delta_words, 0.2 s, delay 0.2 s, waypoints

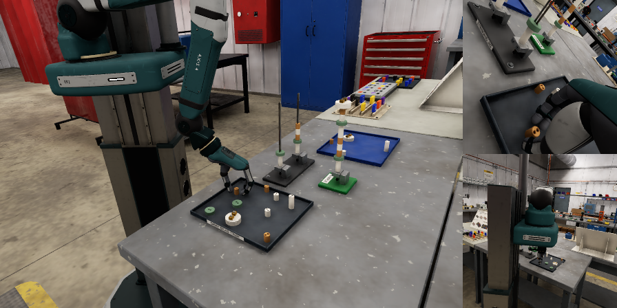R -19 451 743, 0 100 0, 97 0 -26, 23, tips 15 28 125, 21 65 125, 4 66 125. Base. Camera 473, -3 42 91, 100 8 0

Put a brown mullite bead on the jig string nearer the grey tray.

R left 1 up 1 away 1 tipaway 0 close 3t500503500i500497500m500497500 B501500500
